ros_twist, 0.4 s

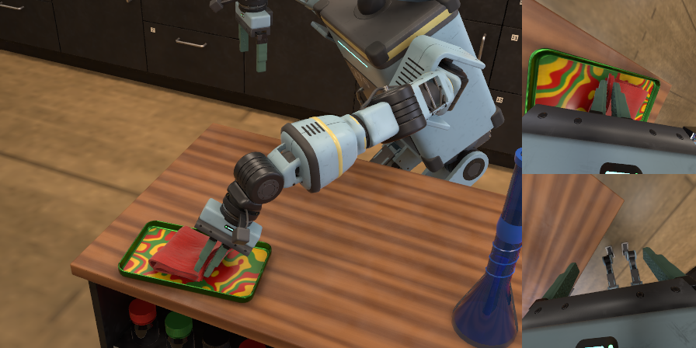R 460 20 205, 0 0 -100, 0 -100 0, 110. L 733 512 37, 51 -1 -86, 74 -51 44, 10. Camera 965 1403 891, -29 -76 -57, -94 35 1

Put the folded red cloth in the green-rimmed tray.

right_twist: {linear: {x: 0.000, y: 0.000, z: 0.000}, angular: {x: 0.00, y: 0.00, z: 0.00}}
right_gripper: {position: 0.110}
left_twist: {linear: {x: 0.010, y: -0.024, z: 0.063}, angular: {x: -0.52, y: -0.36, z: -0.15}}
left_gripper: {position: 0.007}
